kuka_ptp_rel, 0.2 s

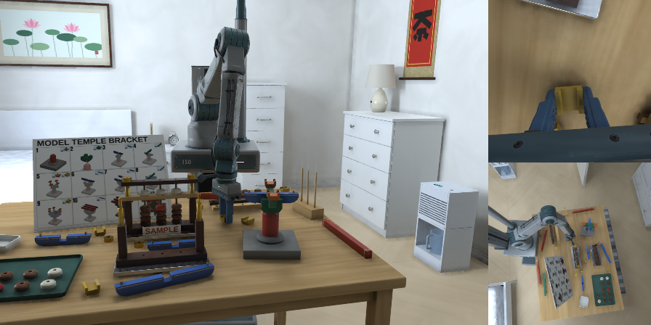R joints -22 49 -12 118 33 16 43, 479 86 783, 0 0 -100, -88 -48 0, 31. Torso joints 560. Base. Camera 1716 80 1217, -98 5 -20, 5 100 1

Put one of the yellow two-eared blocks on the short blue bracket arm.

PTP_REL {A1 -1.63, A2 -2.64, A3 -2.05, A4 0.53, A5 -0.96, A6 2.54, A7 1.05}
GRIP(25.6)
